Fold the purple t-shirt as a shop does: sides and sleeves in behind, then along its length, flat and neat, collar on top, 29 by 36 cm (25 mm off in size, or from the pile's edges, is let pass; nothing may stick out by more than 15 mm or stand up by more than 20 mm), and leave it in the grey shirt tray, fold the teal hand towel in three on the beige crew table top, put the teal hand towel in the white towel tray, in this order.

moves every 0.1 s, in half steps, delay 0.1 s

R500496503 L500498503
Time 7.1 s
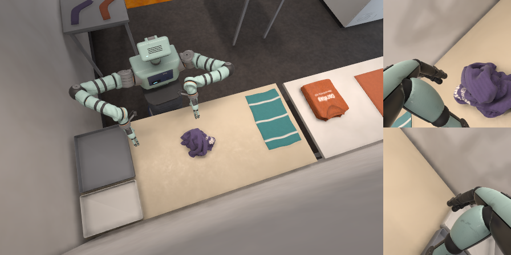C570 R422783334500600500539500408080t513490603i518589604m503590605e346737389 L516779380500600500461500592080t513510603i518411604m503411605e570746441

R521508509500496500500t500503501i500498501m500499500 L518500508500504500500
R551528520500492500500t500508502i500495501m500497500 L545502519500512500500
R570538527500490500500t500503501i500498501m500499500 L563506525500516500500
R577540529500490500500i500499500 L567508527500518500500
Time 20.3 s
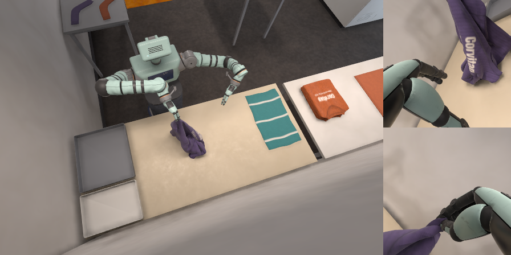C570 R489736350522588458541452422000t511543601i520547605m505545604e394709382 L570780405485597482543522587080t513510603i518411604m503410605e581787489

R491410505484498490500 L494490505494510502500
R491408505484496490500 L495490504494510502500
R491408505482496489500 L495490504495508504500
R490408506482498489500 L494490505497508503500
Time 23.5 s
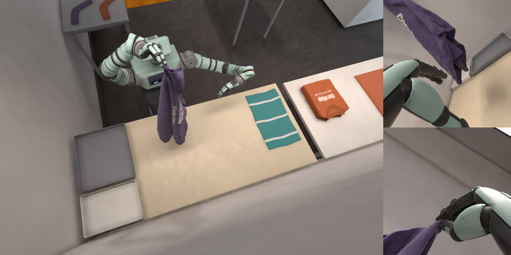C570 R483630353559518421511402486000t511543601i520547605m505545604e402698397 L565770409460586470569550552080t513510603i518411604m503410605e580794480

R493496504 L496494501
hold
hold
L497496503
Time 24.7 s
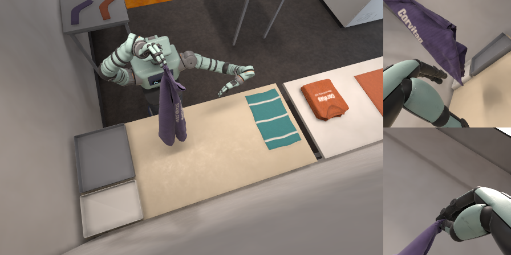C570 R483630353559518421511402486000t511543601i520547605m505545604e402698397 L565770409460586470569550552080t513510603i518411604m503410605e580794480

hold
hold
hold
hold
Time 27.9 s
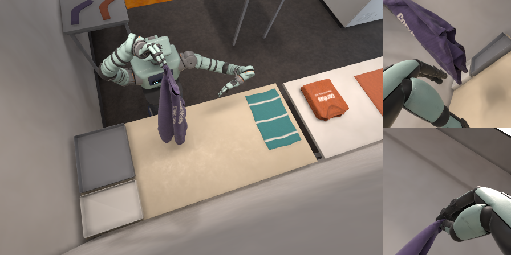C570 R483630353559518421511402486000t511543601i520547605m505545604e402698397 L565770409460586470569550552080t513510603i518411604m503410605e580794480

hold
hold
hold
hold
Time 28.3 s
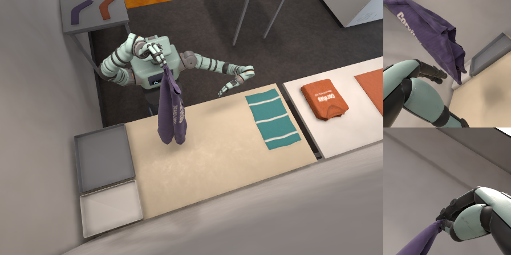C570 R483630353559518421511402486000t511543601i520547605m505545604e402698397 L565770409460586470569550552080t513510603i518411604m503410605e580794480

hold
hold
hold
hold
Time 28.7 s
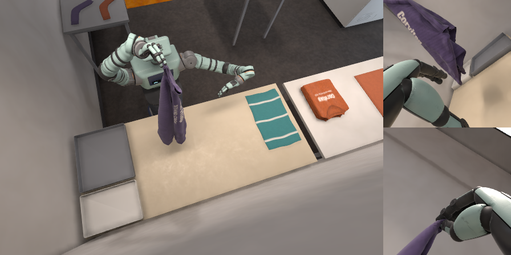C570 R483630353559518421511402486000t511543601i520547605m505545604e402698397 L565770409460586470569550552080t513510603i518411604m503410605e580794480

hold
hold
hold
hold
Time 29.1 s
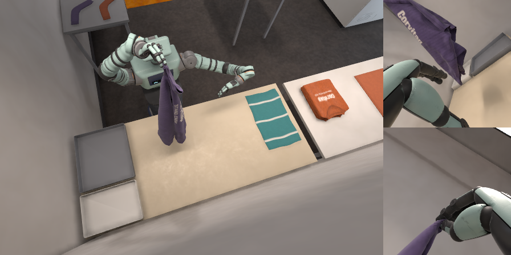C570 R483630353559518421511402486000t511543601i520547605m505545604e402698397 L565770409460586470569550552080t513510603i518411604m503410605e580794480

hold
hold
hold
hold
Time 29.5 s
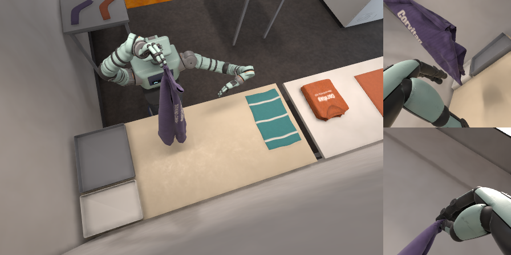C570 R483630353559518421511402486000t511543601i520547605m505545604e402698397 L565770409460586470569550552080t513510603i518411604m503410605e580794480

hold
hold
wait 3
R495498504500498500500
R497506508501494502500
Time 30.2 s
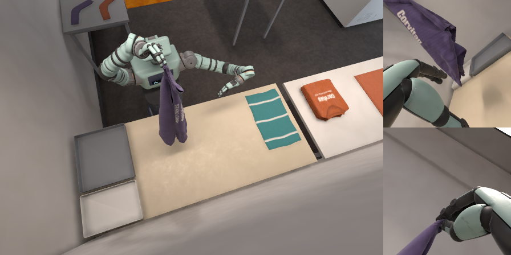C570 R483630353559518421511402486000t511543601i520547605m505545604e402698397 L565770409460586470569550552080t513510603i518411604m503410605e580794480

R498514513503490503500
R496516514502486506500
R497516515504486507500
R497518515504486505500
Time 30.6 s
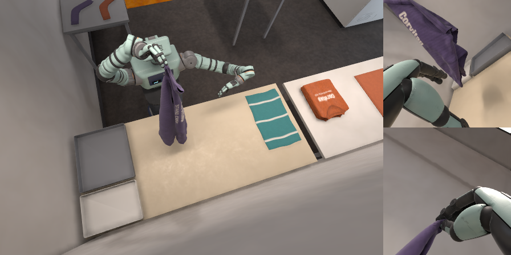C570 R484634356565521427515402485000t511543601i520547605m505545604e398699395 L565770409460586470569550552080t513510603i518411604m503410605e580794480

R497518515504486505500
R499516514505486506500
R499516517505486506500
R499518517502486506500
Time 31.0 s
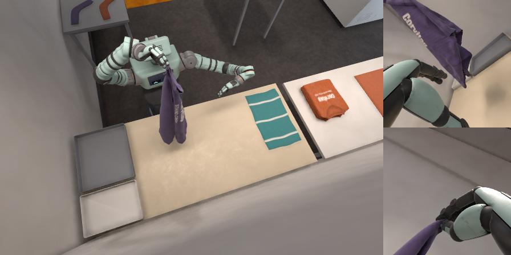C570 R484638359571526435521404484000t511543601i520547605m505545604e394701392 L565770409460586470569550552080t513510603i518411604m503410605e580794480

R497516515502486506500
R499516514504486505500m499491495
R499516514504486505500
R499518514504486505500
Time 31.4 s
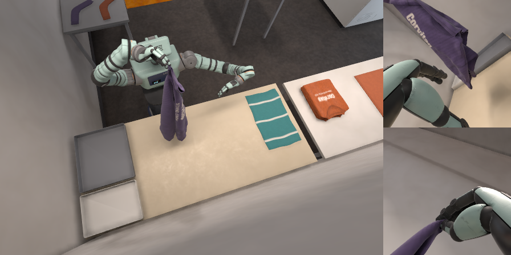C570 R485643362576531443527405484000t511543601i520546605m504545604e391703390 L565770409460586470569550552080t513510603i518411604m503410605e580794480

R499518514504486507500
R497516515504486507500
R497516515504488505500
R499516514504488505500
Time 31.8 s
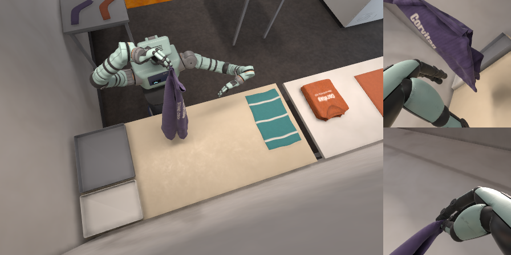C570 R486648365580536452533407485000t510543601i520546605m503544603e389705388 L565770409460586470569550552080t513510603i518411604m503410605e580794480

R499516514504486505500
R500518516504486505500
R500516516505486506500
R499516514504486507500
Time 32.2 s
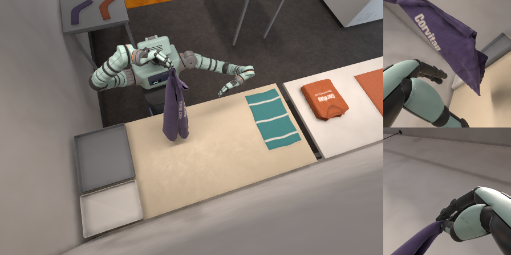C570 R487652369583540461538408485000t510543601i520546605m503544603e388707385 L565770409460586470569550552080t513510603i518411604m503410605e580794480

R499516514502486506500
R499516514504486505500
R499518514504486505500
R500518516502486506500
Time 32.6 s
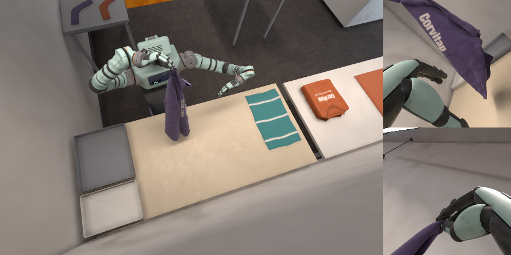C570 R488657372585545471543411487000t510543601i519546605m503544603e387709383 L565770409460586470569550552080t513510603i518411604m503410605e580794480

R500516516502486506500
R500516516504486505500
R499516514504488505500
R497508508503492503500
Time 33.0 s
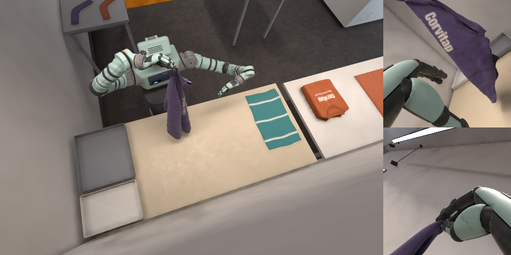C570 R489662375585549481548413490000t510543601i519546605m503544603e387712380 L565770409460586470569550552080t513510603i518411604m503410605e580794480

hold
hold
hold
hold
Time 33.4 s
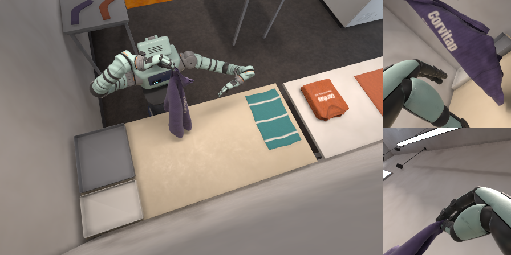C570 R489663375585550484549413490000t510543601i519546605m503544603e388712380 L565770409460586470569550552080t513510603i518411604m503410605e580794480

hold
hold
hold
hold
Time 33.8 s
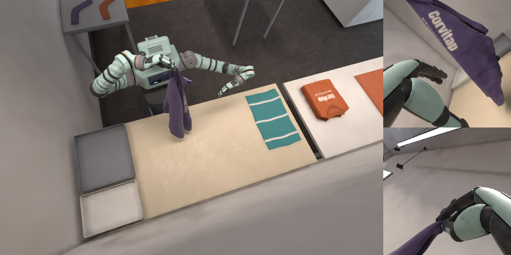C570 R489663375585550484549413490000t510543601i519546605m503544603e388712380 L565770409460586470569550552080t513510603i518411604m503410605e580794480

hold
hold
hold
hold
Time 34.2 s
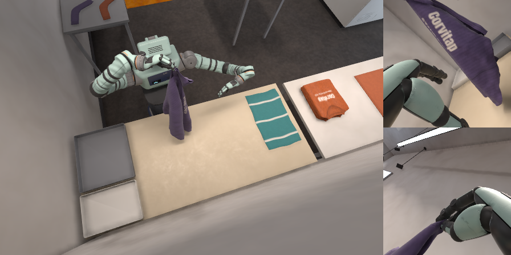C570 R489663375585550484549413490000t510543601i519546605m503544603e388712380 L565770409460586470569550552080t513510603i518411604m503410605e580794480

hold
hold
hold
hold
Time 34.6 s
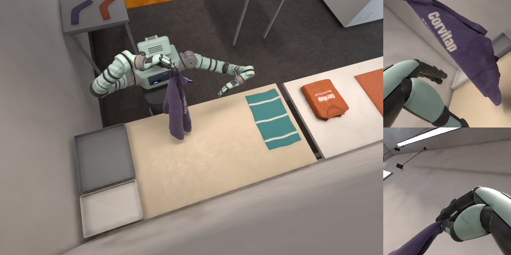C570 R489663375585550484549413490000t510543601i519546605m503544603e388712380 L565770409460586470569550552080t513510603i518411604m503410605e580794480

hold
hold
hold
hold
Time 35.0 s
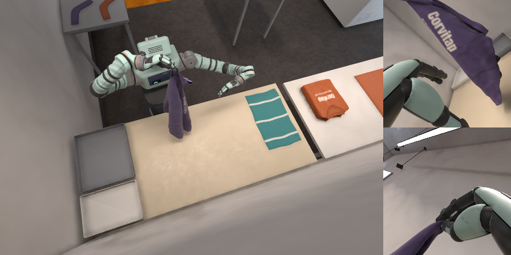C570 R489663375585550484549413490000t510543601i519546605m503544603e388712380 L565770409460586470569550552080t513510603i518411604m503410605e580794480

hold
hold
hold
hold
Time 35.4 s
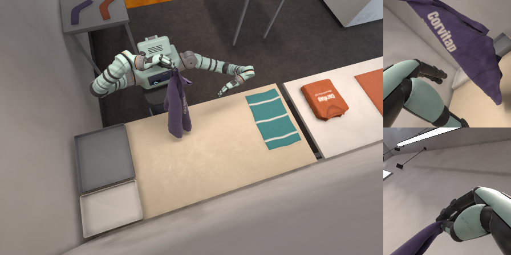C570 R489663375585550484549413490000t510543601i519546605m503544603e388712380 L565770409460586470569550552080t513510603i518411604m503410605e580794480

hold
hold
hold
hold
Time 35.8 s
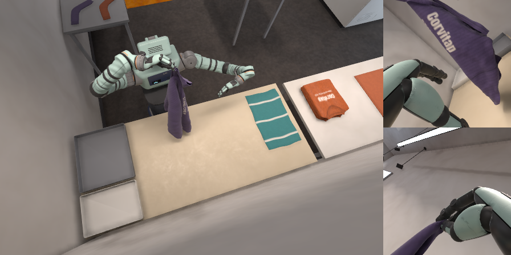C570 R489663375585550484549413490000t510543601i519546605m503544603e388712380 L565770409460586470569550552080t513510603i518411604m503410605e580794480

hold
hold
hold
hold
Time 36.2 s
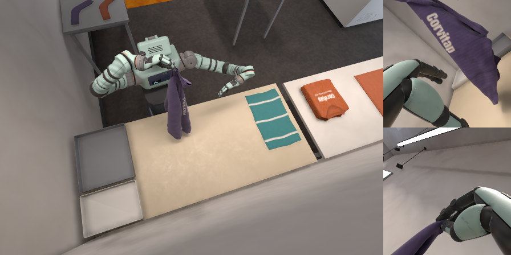C570 R489663375585550484549413490000t510543601i519546605m503544603e388712380 L565770409460586470569550552080t513510603i518411604m503410605e580794480

hold
hold
hold
hold
R502526506501500504500
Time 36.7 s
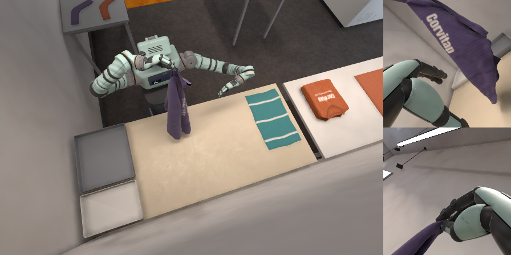C570 R489663375585550484549413490000t510543601i519546605m503544603e388712380 L565770409460586470569550552080t513510603i518411604m503410605e580794480

R511556507502500509500
R511564504502500511500
R510566502502500511500
R507566502502500511500
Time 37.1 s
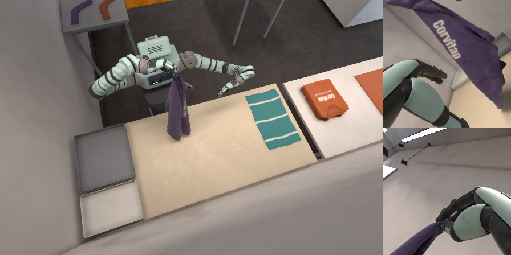C570 R492677376581556484555417489000t510543601i519546605m503544603e385715378 L565770409460586470569550552080t513510603i518411604m503410605e580794480

R506566500502500511500
R504566499503500510500
R503568497503498510500
R502568496502498511500
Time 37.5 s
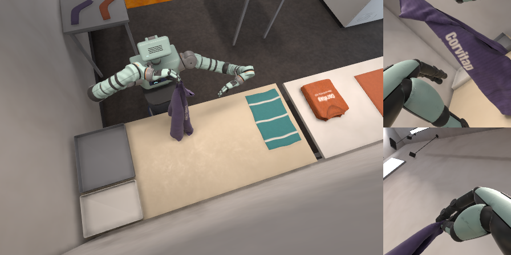C570 R493691376577562485561422488000t510543601i519546605m503544603e382719375 L565770409460586470569550552080t513510603i518411604m503410605e580794480

R502570493502500511500
R501570489503500510500
R500570487503502510500e491516492
R499572480502502511500e491516492
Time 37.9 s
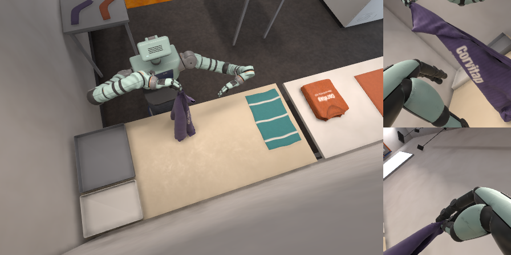C570 R494708373572568486567427486000t510543601i519546605m503544603e379723373 L565770409460586470569550552080t513510603i518411604m503410605e580794480

R498574473501500510500
R498574467502502509500
R497574463503502510500
R496576459502502511500
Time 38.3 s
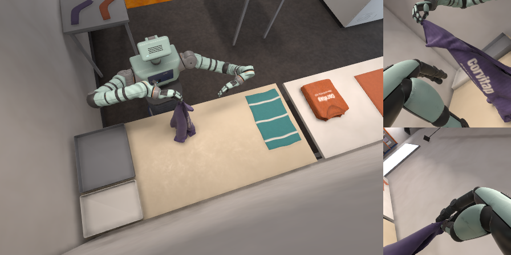C570 R495727365565574487573433484000t510543600i519546605m503544603e378729370 L565770409460586470569550552080t513510603i518411604m503410605e580794480

R496576456501502510500
R498574454502500509500
R497574453503500510500
R495574451502502511500
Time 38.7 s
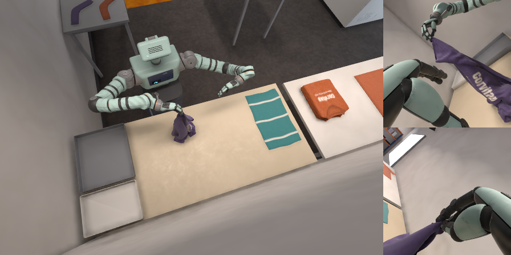C570 R495745355559580487578439483000t510543600i519546605m503544603e378736366 L565770409460586470569550552080t513510603i518411604m503410605e580794480

R497572453502504509500e505524488
R497570453501506507500
R495570451501508507500
R493568448501508504500
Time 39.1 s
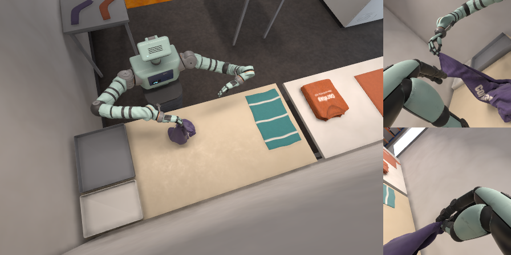C570 R494760345554583486580444480000t510543600i519546605m503544603e379742364 L565770409460586470569550552080t513510603i518411604m503410605e580794480

R493568446501510504500
R493568443501510504500
R491568440502510506500
R491568437502510506500
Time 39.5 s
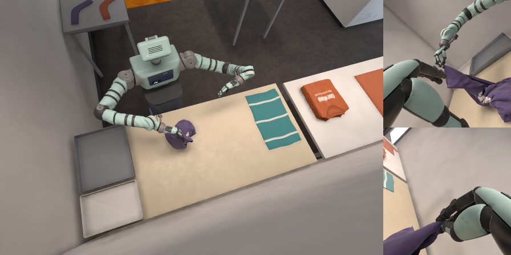C570 R493776332550585484581448473000t510543600i519546605m503544603e381749361 L565770409460586470569550552080t513510603i518411604m503410605e580794480

R492562441501508504500
R493536464500506503500
hold
hold
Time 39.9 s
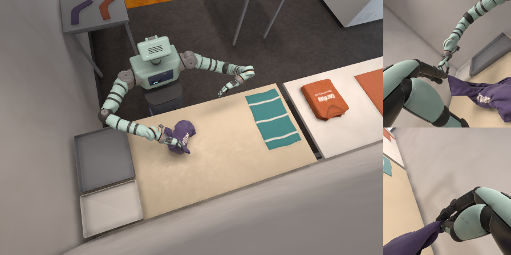C570 R492788322546587483581451469000t510543600i519546605m503544603e383754359 L565770409460586470569550552080t513510603i518411604m503410605e580794480

hold
hold
hold
R498498501
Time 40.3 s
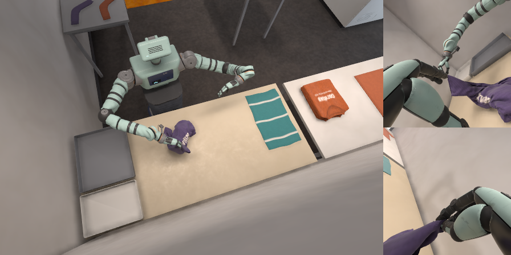C570 R492787322546587483581450469000t510543600i519546605m503544603e383754359 L565770409460586470569550552080t513510603i518411604m503410605e580794480

hold
hold
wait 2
R498496501
hold
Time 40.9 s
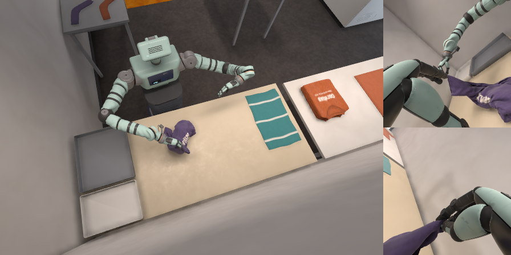C570 R492787322546587483581450469000t510543600i519546605m503544603e384754359 L565770409460586470569550552080t513510603i518411604m503410605e580794480

hold
hold
hold
Re508486501
Re515458505
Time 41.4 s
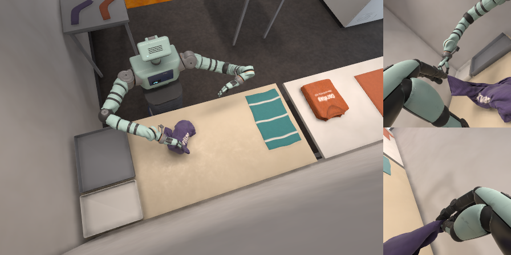C570 R492787321546587483581450469000t510543600i519546605m503544603e384752359 L565770409460586470569550552080t513510603i518411604m503410605e580794480

R498496504e518442511 Le500500497
Re520442514
Re525450513
R497498503e520460512
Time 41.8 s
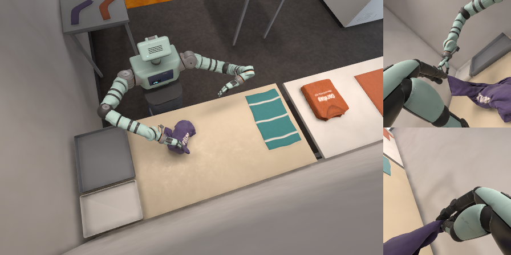C570 R493787322547587483581450469000t510543600i519546605m503544603e388740362 L565770409460586470569550552080t513510603i518411604m503410605e580794480

Re516476507
Re508488503
Re504494502
R496502501
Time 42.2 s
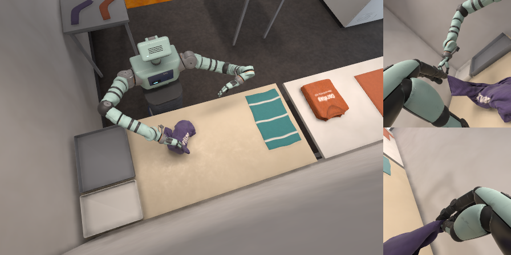C570 R492787321547587483581450469000t510543600i519546605m503544603e389736363 L565770409460586470569550552080t513510603i518411604m503410605e580794480

R492530488501502504500
R489558475501504507500
R488570468504504507500e523540480
R486572465504506507500
